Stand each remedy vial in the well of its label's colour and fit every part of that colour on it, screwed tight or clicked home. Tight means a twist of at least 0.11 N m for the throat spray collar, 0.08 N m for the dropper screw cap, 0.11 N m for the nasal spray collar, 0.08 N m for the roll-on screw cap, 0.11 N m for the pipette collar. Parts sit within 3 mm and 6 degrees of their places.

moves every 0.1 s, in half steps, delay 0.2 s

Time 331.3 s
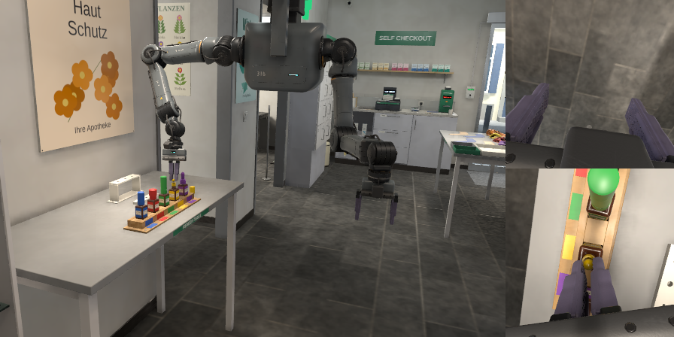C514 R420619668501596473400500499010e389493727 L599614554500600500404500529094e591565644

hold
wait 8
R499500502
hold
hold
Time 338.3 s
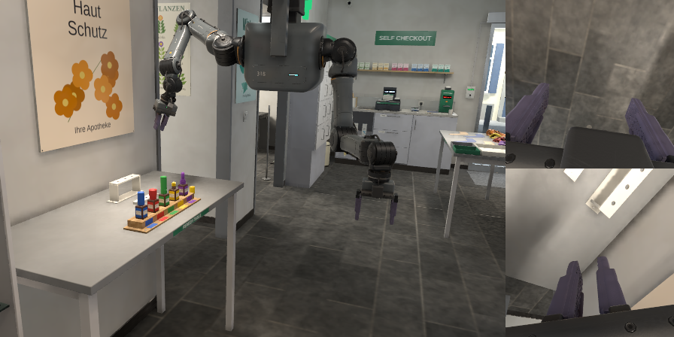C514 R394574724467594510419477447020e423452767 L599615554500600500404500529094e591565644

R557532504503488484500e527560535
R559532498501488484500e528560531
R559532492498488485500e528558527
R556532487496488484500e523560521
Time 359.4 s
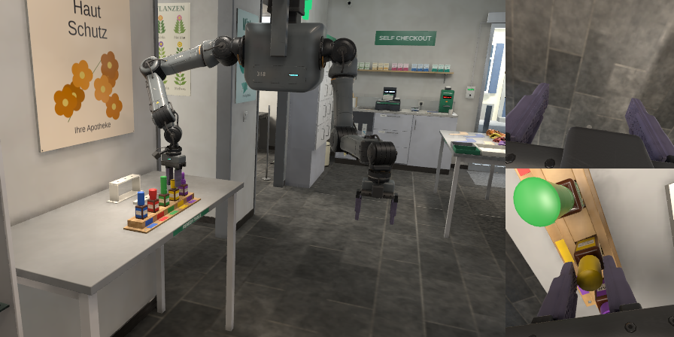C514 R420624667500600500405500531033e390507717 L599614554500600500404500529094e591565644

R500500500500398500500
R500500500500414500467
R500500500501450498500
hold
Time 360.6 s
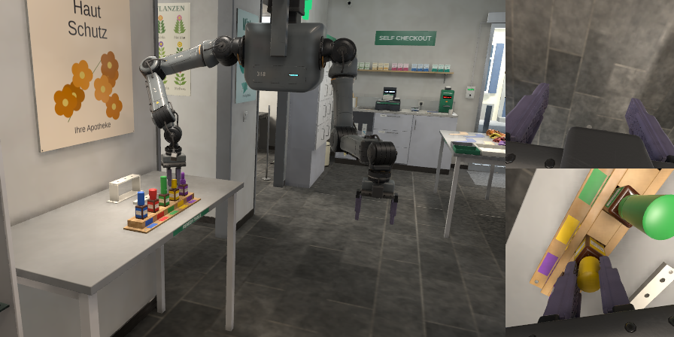C514 R420624667500600500403500476025e390506717 L599614554500600500404500529094e591565644

R500500500500612500500
R500500500500614500500e499498498
R501500502500614500500
R502500501500612500500
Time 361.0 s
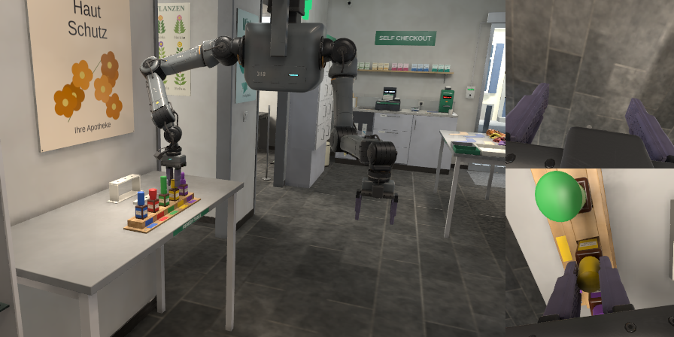C514 R420624667500600500412500547025e390507717 L599614554500600500404500529094e591565644

R500500500501612498500
R500500500501614498500
R502500501501612498500
R502500501500612500500
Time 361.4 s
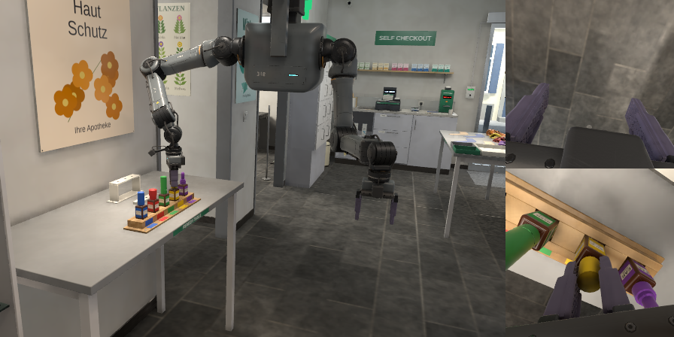C514 R420624667500600499489501599025e390507718 L599614554500600500404500529094e591565644

R502500501500614500500
R502500501501614498500
R500500500501612498500
R502500501501612498500
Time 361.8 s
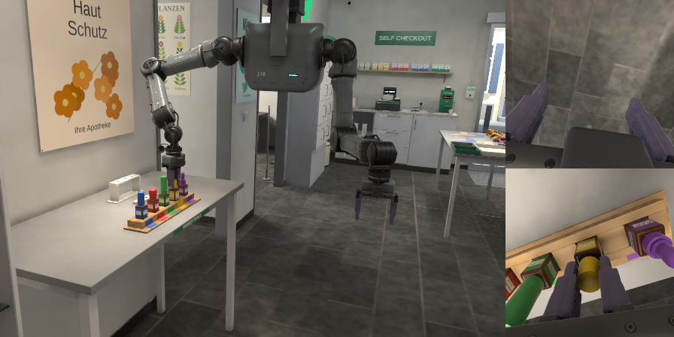C514 R420624667499600499560501580025e390508718 L599614554500600500404500529094e591565644

R502500501501612498500
R502500501501614498500
R502500501501614498500
R500500500500614500500
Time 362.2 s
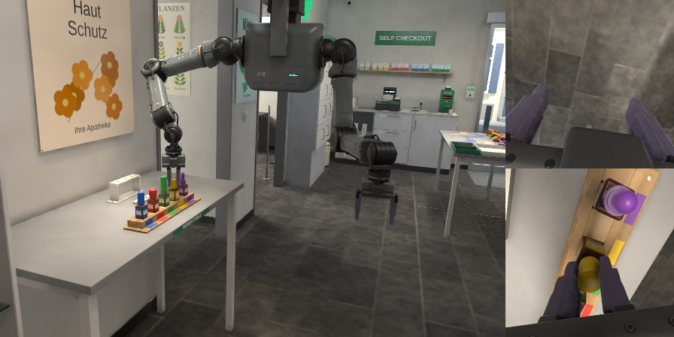C514 R420624667500600500600500507025e391509719 L599614554500600500404500529094e591565644

R500500500500612500500
R500500500501610498500e499498502
R500500500499602498500
R502500501500584500500
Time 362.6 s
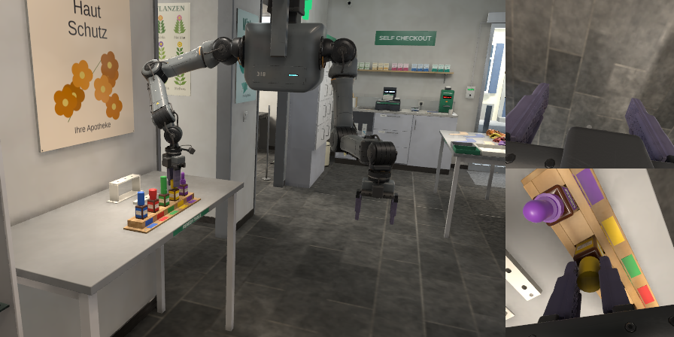C514 R420624667500600500570500429025e391510720 L599614554500600500404500529094e591565644

R502500501500550500500
hold
hold
hold
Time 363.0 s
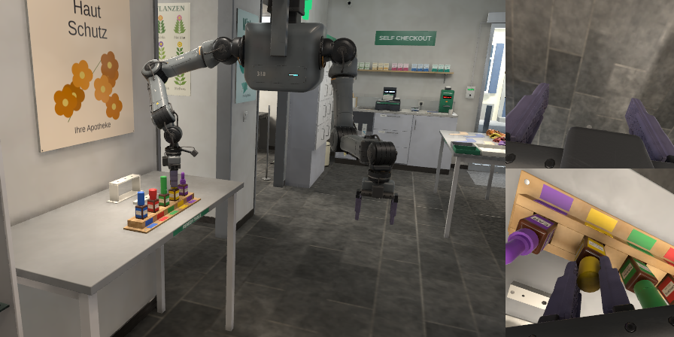C514 R420624667500600500526500404025e391510720 L599614554500600500404500529094e591565644

R500498500500500500514
R500498500500500500508
R500500500
hold
hold
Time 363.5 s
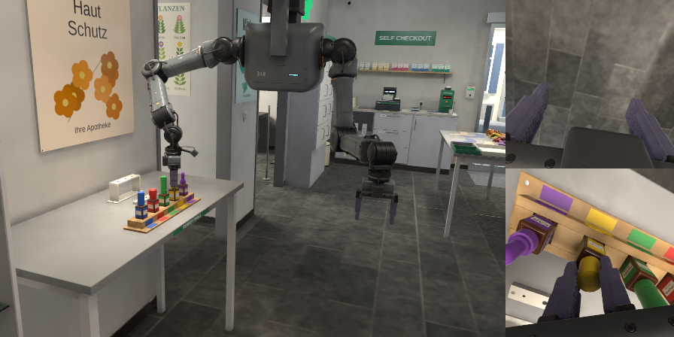C514 R420624667500600500526500404033e391510720 L599614554500600500404500529094e591565644

hold
R500500500500482500500
R500500500500446500500
R500500500500416500500
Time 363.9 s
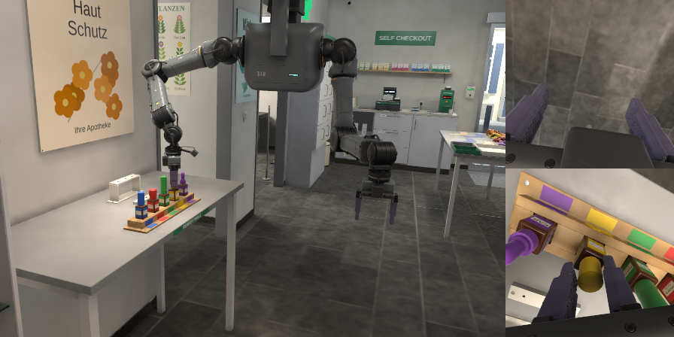C514 R420624667500600500532500405033e391510720 L599614554500600500404500529094e591565644

R500500500500400500500
R500498500500390500500
R500498500500388500500
R500500500500388500500
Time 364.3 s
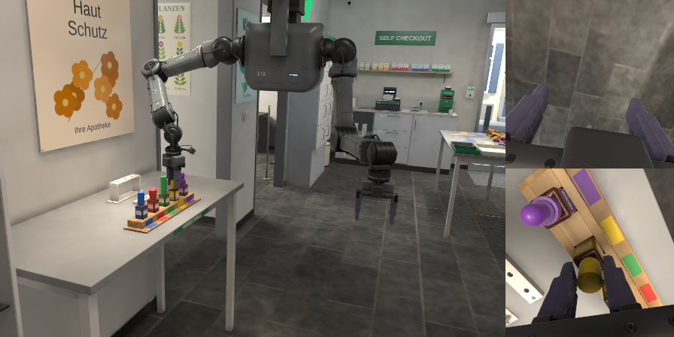C514 R420624667500600500581500441033e391509720 L599614554500600500404500529094e591565644

R498500499500386500500
R498500499500386500500
R500500500500388500500
R502500501500388500500
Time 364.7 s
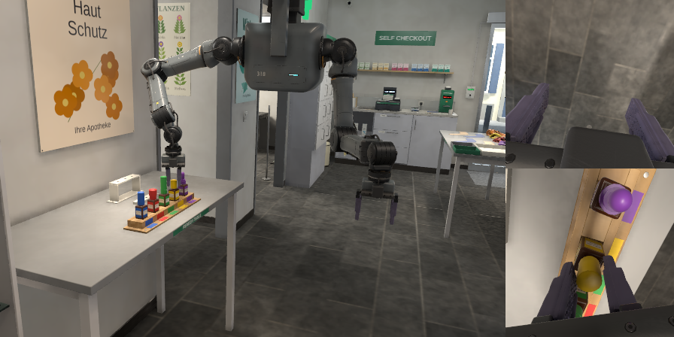C514 R420624667500600500594500534033e391508719 L599614554500600500404500529094e591565644

R502500501500388500500
R500500500500388500500e496494491
R500500500499386502500
R498500499499386502500
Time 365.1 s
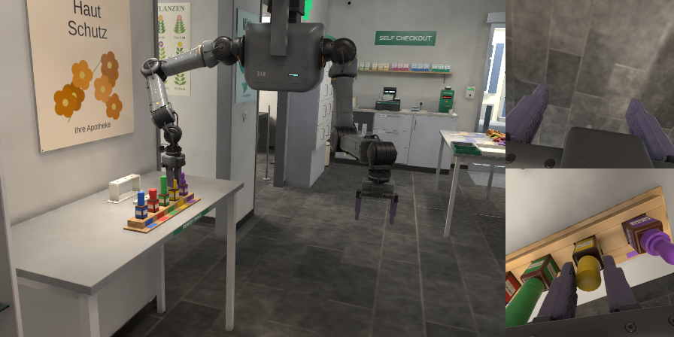C514 R420624667500600500536500593033e390507718 L599615554500600500404500529094e591565644

R500500500500388500500
R500500500500388500500
R500500500500388500500
R500500500500388500500
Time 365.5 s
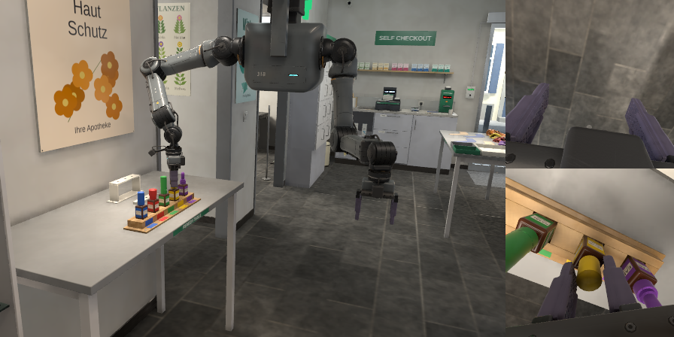C514 R420624667500600500452500588033e390507717 L599614554500600500404500529094e591565644

R500500500500388500500
R502500501500386500500
R500500500500386500500
R498500499500394500500
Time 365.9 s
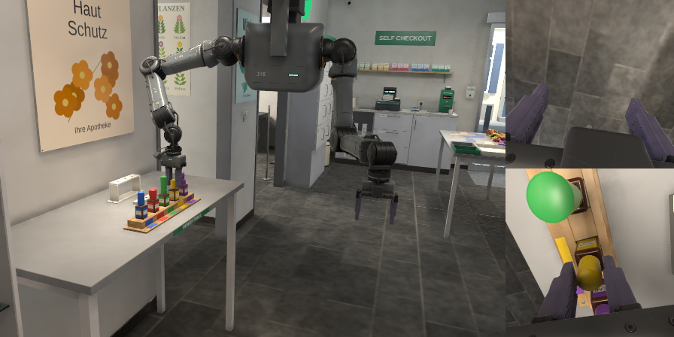C514 R420624667500600500405500532033e390507717 L599614554500600500404500529094e591565644

R500500500500406500500
R502500501500432500467
R500500500500470500500
hold
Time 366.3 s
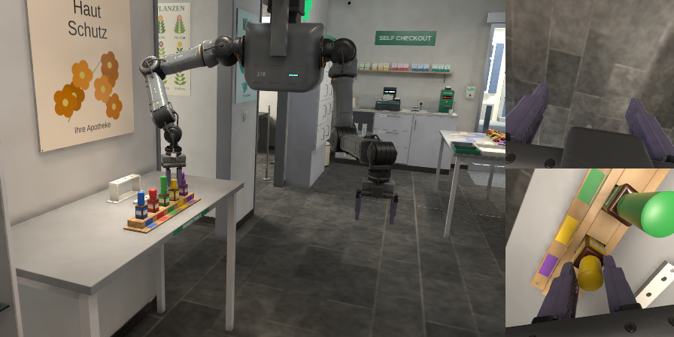C514 R420624667500600500411500454033e390506716 L599614554500600500404500529094e591565644

R500500500500500500500
hold
hold
R500500500500520500500
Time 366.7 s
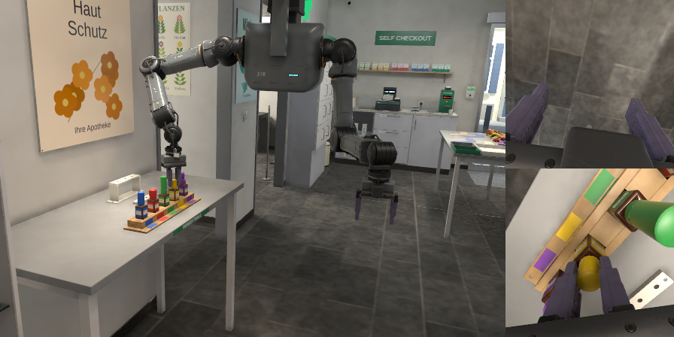C514 R420624667500600500413500451025e390506716 L599614554500600500404500529094e591565644

R500500500500554500500
R500500500500582500500
R500500500500600500500
R500500500500610500500
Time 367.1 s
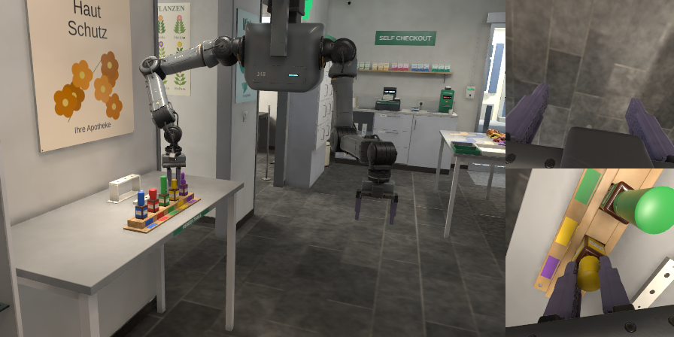C514 R420624667500600500403500477025e390506717 L599614554500600500404500529094e591565644

R500500500500612500500
R500500500500614500500
R500500500500614500500
R500500500500612500500e499498498
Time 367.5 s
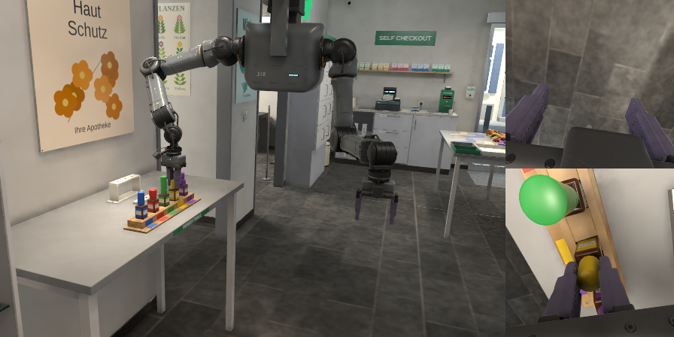C514 R420624667500600500417500556025e390507717 L599614554500600500404500529094e591565644

R500500500500612500500
R500500500501612498500
R499500502501614498500
R501500502500614500500
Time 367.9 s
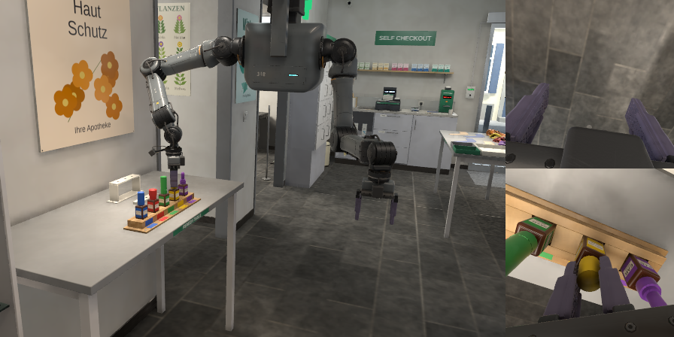C514 R420624667500600500489500599025e390507717 L599614554500600500404500529094e591565644

R502500501502612501500
R502500501502612499500
R500500500501614498500
R499500502500612500500
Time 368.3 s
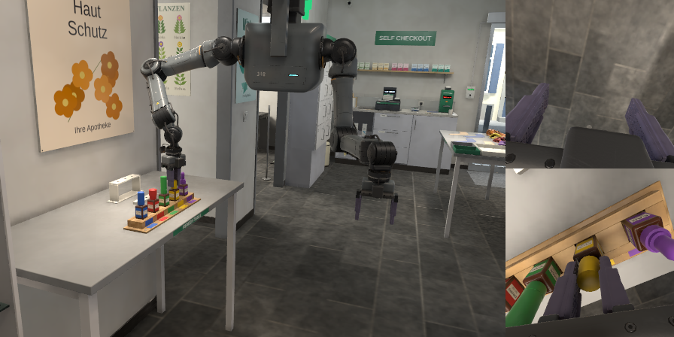C514 R420624667500600500568500573025e390508718 L599614554500600500404500529094e591565644

R499500502500612500500
R502500501500612500500
R502500501501614498500
R500500500501614498500
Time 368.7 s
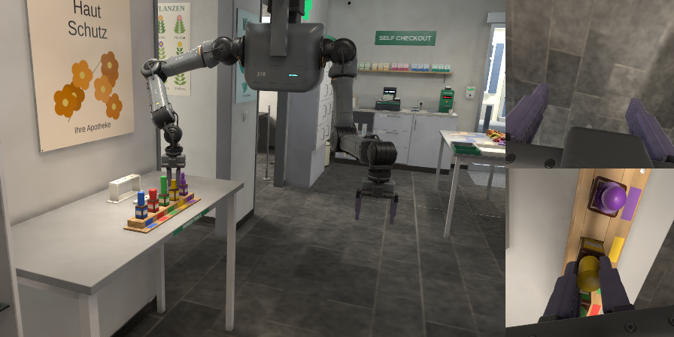C514 R420624667499600500599501485025e391509719 L599614554500600500404500529094e591565644

R500500500501612498500
R502500501500606500500
R502500501500596500500e500498500
R502500501500568500500
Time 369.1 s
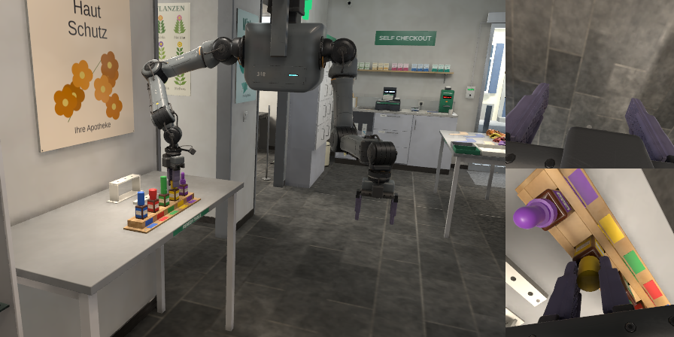C514 R420624667500600500562500422025e391510720 L599614554500600500404500529094e591565644

R500500500501530498500
hold
hold
R502498501500500500500
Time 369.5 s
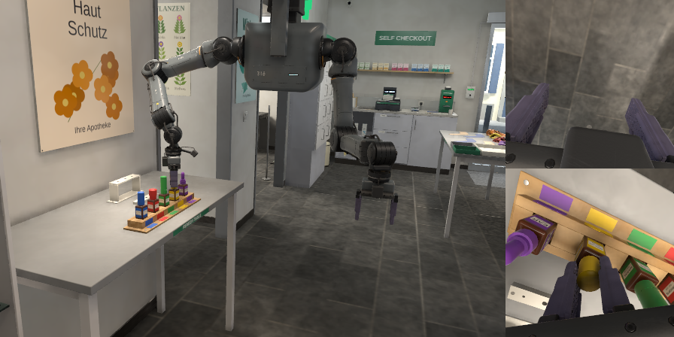C514 R420624667500600500526500403025e391510720 L599615554500600500404500529094e591565644

hold
hold
R500500500
R500500500500500500515
R500500500500500500508
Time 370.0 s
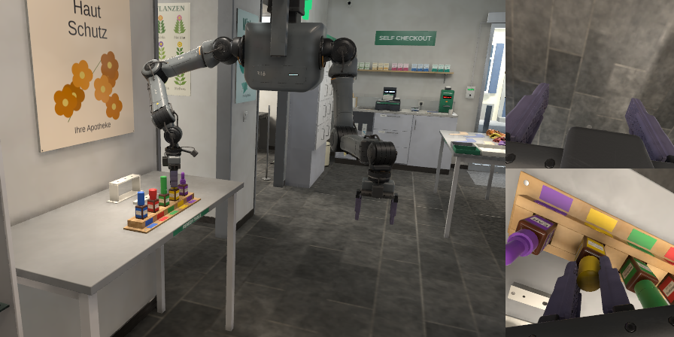C514 R420624667500600500526500403025e391510720 L599614554500600500404500529094e591565644

hold
hold
hold
hold
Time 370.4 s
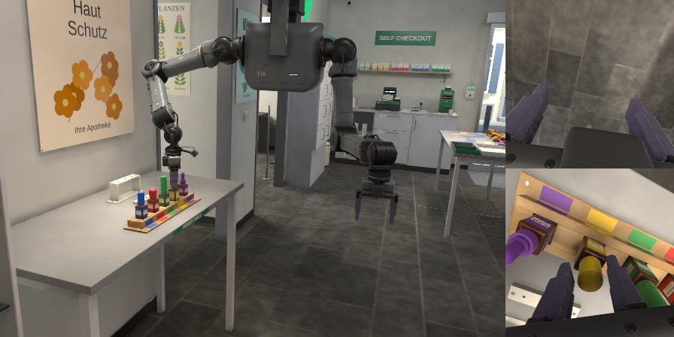C514 R420624667500600500526500403040e391510720 L599614554500600500404500529094e591565644

R500500500500494500500
R500500500500464500500
R500500500500432500500
R500500500500408500500
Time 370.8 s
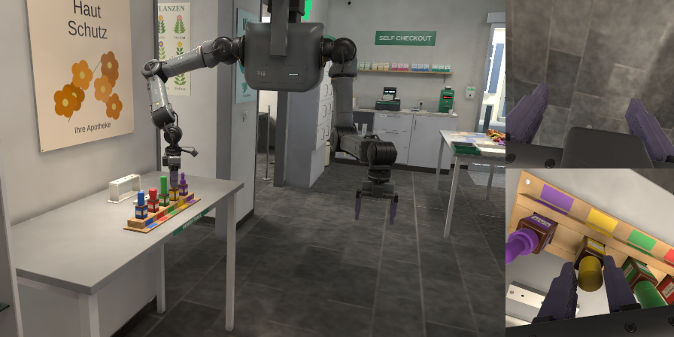C514 R420624667500600500532500405033e391510720 L599614554500600500404500529094e591565644

R500500500500392500500
R500500500500388500500
R500500500500388500500
R500500500500388500500
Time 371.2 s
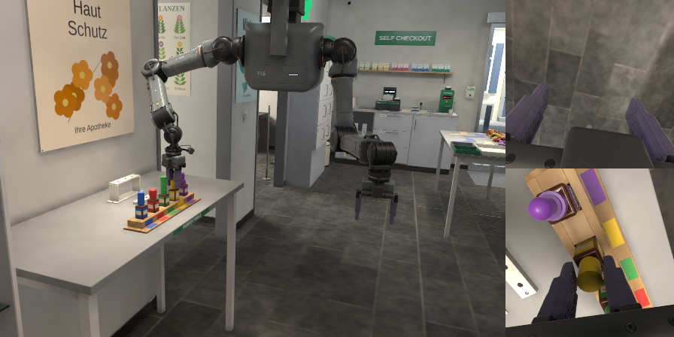C514 R420624667500600500587500450033e391509719 L599614554500600500404500529094e591565644

R500500500500388500500
R500500500500386500500
R500500500500388500500
R500500500500388500500
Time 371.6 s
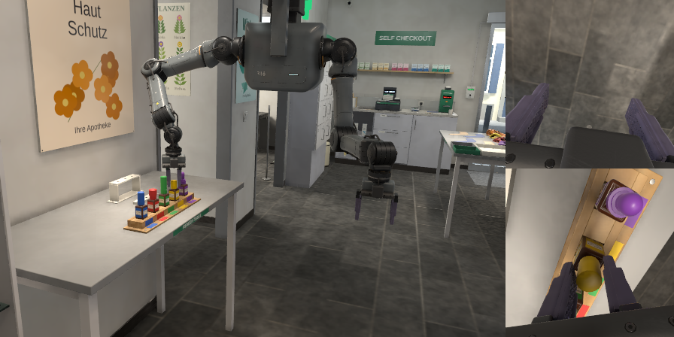C514 R420624667500600500590500543033e391508719 L599614554500600500404500529094e591565644

R500500500500388500500
R500500500500386500500
R500498500500386500500
R500500500500388500500
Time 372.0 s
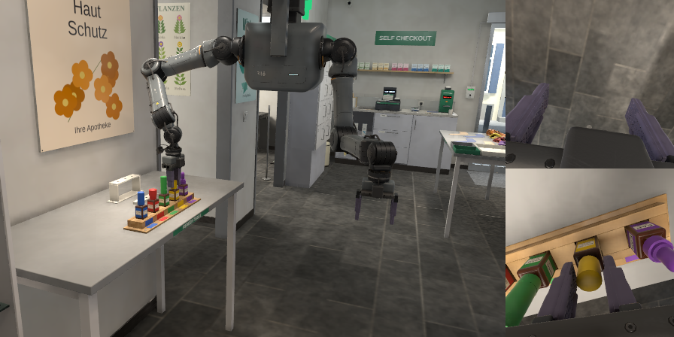C514 R420624667500600500536500593033e390508718 L599614554500600500404500529094e591565644

R500500500500388500500
R500500500500388500500
R499500502500388500500
R500500500500388500500
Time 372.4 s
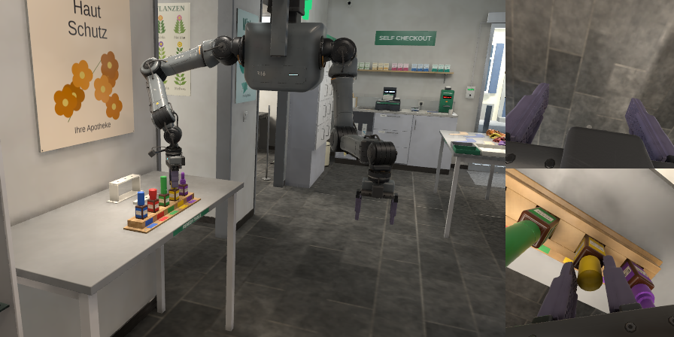C514 R420624667500600500444500583033e390508717 L599614554500600500404500529094e591565644

R501500498498386499500
R500500500498386499500e496490493
R499500502500388500500
R501498498500388500500
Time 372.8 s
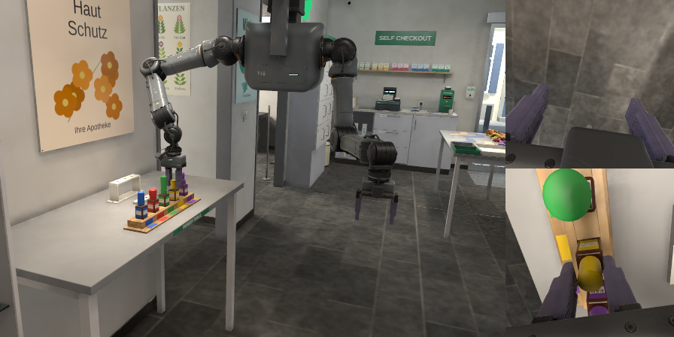C514 R420624667500600500402500522033e390507717 L599614554500600500404500529094e591565644

R502500501500390500500
R500500500500400500500
R500500500500416500494
R500500500500450500500
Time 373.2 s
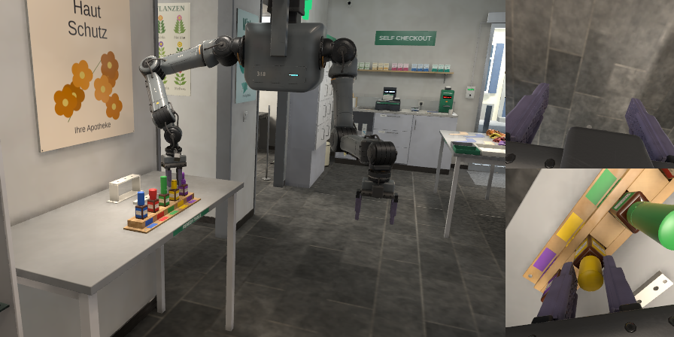C514 R420624667500600500419500442033e389506716 L599614554500600500404500529094e591565644

hold
R500500500500498500500
R500500500500500500494
hold
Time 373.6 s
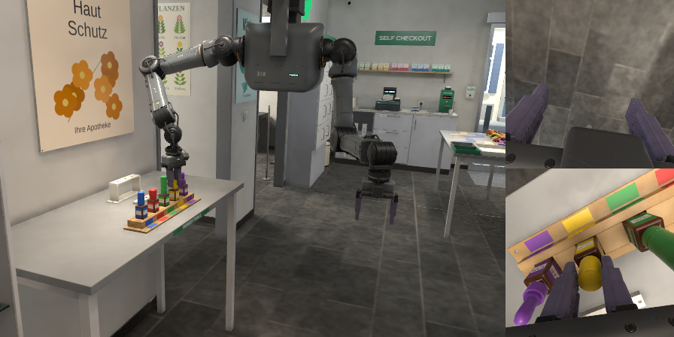C514 R420624667500600500440500420027e389506716 L599614554500600500404500529094e591565644

R500500500500500500494
hold
R500500500500506500500
R500500500500538500500
R500500500500572500500
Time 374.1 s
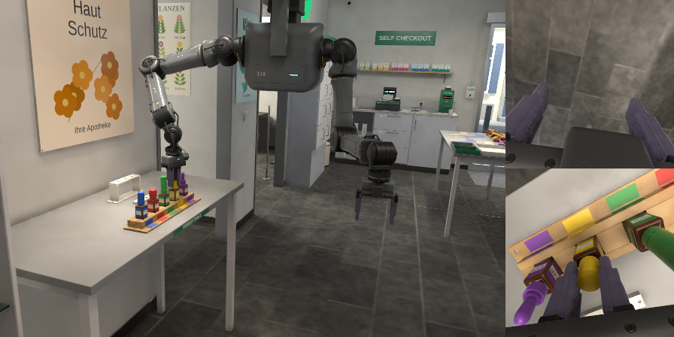C514 R420624667500600500440500420025e389506716 L599614554500600500404500529094e591565644

R500500500500596500500
R500500500500610500500
R500500500500616500500
R500500500500618500500
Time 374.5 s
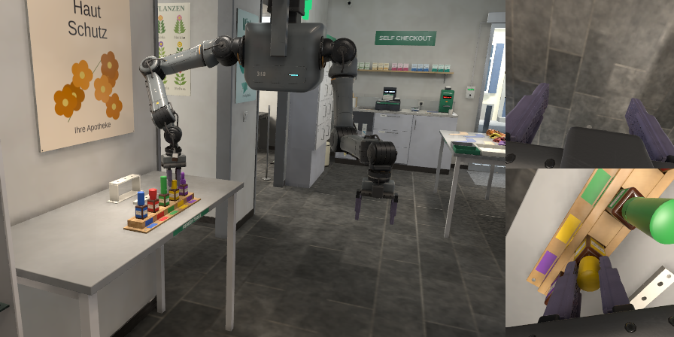C514 R420624667500600500406500466025e389506716 L599614554500600500404500529094e591565644

R500500500500616500500
R499500502500616500500
R499500502500616500500
R502500501500616500500
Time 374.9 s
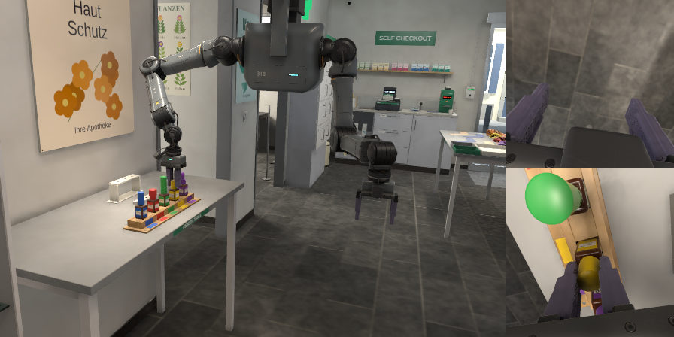C514 R420624667500600500415500552025e390507717 L599614554500600500404500529094e591565644

R502500501502616501500
R500500500502616499500
R499500502501616498500
R501500502500618500500
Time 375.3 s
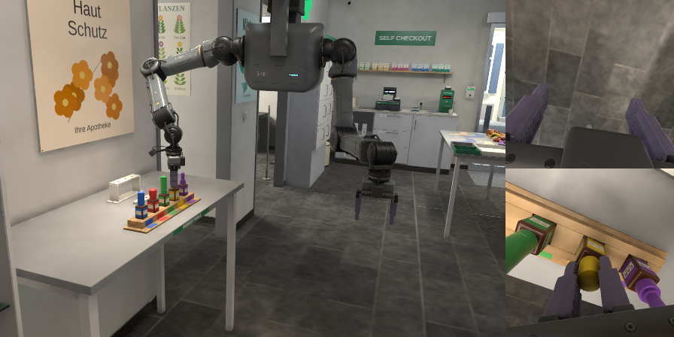C514 R420624667500600500498500600025e390508718 L599614554500600500404500529094e591565644

R501500502500618500500
R502500501501616498500e499498496
R502500501501616498500
R499500502501618498500
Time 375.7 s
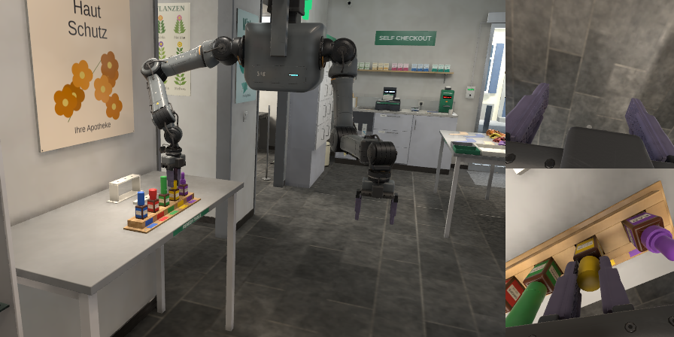C514 R420624667500600499576501565025e390508718 L599614554500600500404500529094e591565644

R499502502500618500500
R501502502502620501500
R501502502500620500500
R502502501500616500500
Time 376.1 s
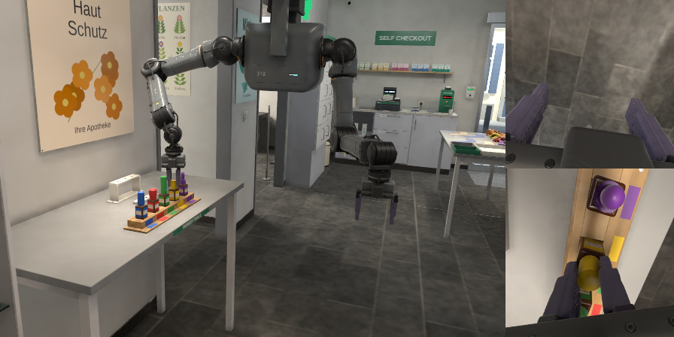C514 R420624667500600500600500493025e391508719 L599614554500600500404500529094e591565644

R500500500500606500500
R501500498500590500515
R499500498500554500511
hold
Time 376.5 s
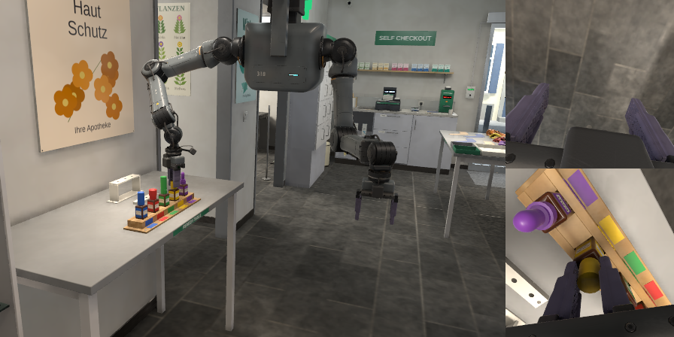C514 R420624667500600500563500422025e391509719 L599614554500600500404500529094e591565644

hold
hold
hold
hold
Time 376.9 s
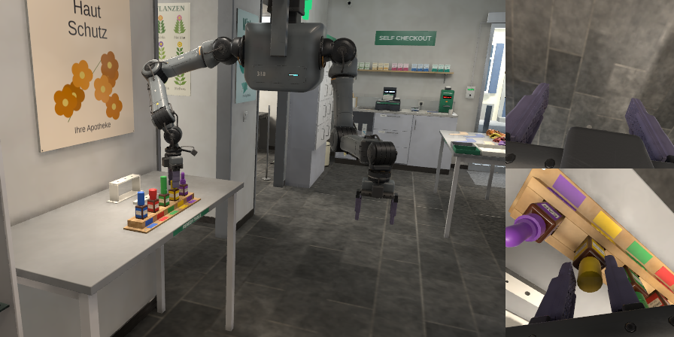C514 R420624667500600500550500414036e391510720 L599614554500600500404500529094e591565644

hold
R500492500
R500480500
R500460500500494500500
R499444502500490500500
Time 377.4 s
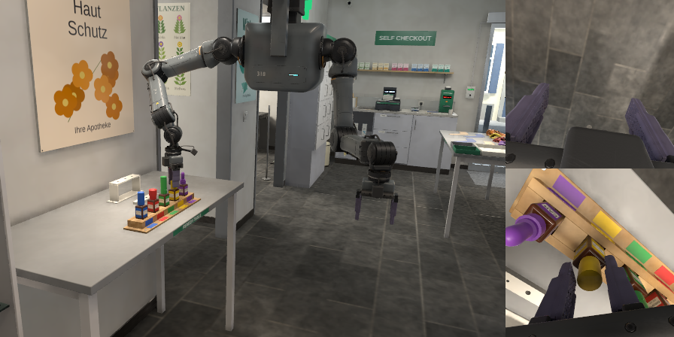C514 R420622667500600500550500413036e391508720 L599614554500600500404500529094e591565644

R499434502500488500500
R500430500500486500500
R500432500500486500500
R500440500500488500500
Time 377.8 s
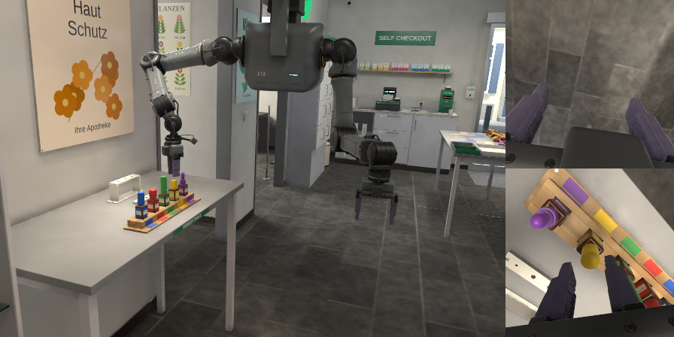C514 R420608667500600500558500418036e389498721 L599615554500600500404500529094e591565644

R500456500
R500474500
R500488500
hold
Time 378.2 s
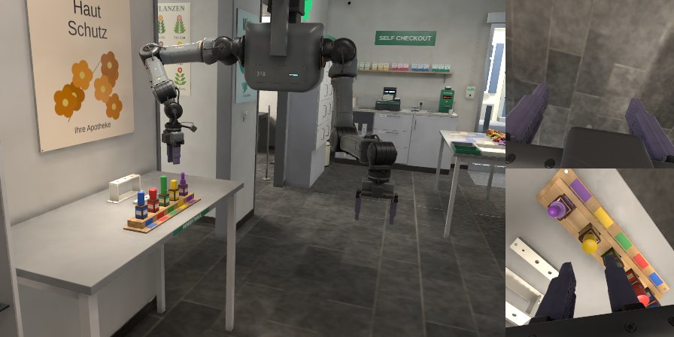C514 R420599667500600500562500422036e388492722 L599614554500600500404500529094e591565644

hold
hold
hold
hold
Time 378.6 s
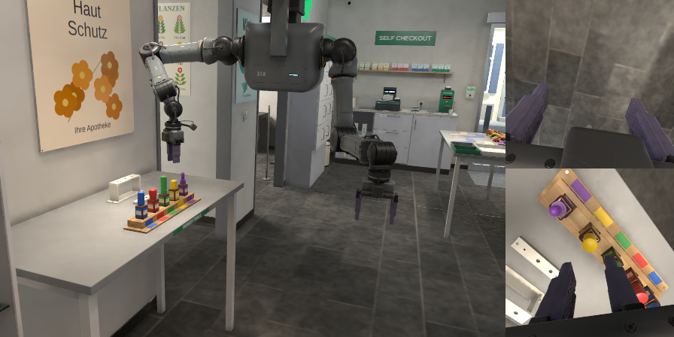C514 R420598667500600500562500421036e388491722 L599614554500600500404500529094e591565644

hold
hold
hold
hold
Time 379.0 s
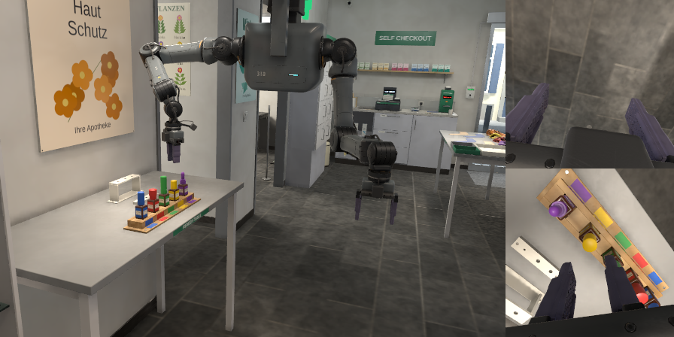C514 R420598667500600500562500421036e388491722 L599614554500600500404500529094e591565644

done
